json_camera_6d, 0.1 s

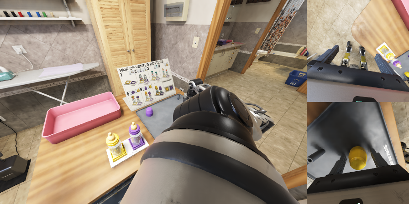R 233 66 695, 0 78 63, 25 61 -76, 73. L -341 133 157, 0 78 63, 45 -56 70, 110. Base. Head -63 39. Camera 507, 0 -78 -62
{"right": {"position": [0.233, 0.066, 0.695], "rotation": [0.969, -0.155, 0.191, 0.246, 0.606, -0.757], "gripper": 0.073}, "left": {"position": [-0.341, 0.133, 0.157], "rotation": [-0.891, -0.284, 0.353, 0.453, -0.557, 0.696], "gripper": 0.110}, "base": [0.000, 0.000, 0.000], "head": [-1.099, 0.674]}

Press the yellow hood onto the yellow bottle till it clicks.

{"right": {"position": [0.233, 0.067, 0.695], "rotation": [0.969, -0.155, 0.191, 0.246, 0.608, -0.755], "gripper": 0.073}, "left": {"position": [-0.341, 0.133, 0.157], "rotation": [-0.891, -0.284, 0.353, 0.453, -0.557, 0.696], "gripper": 0.110}, "base": [0.000, 0.000, 0.000], "head": [-1.098, 0.674]}
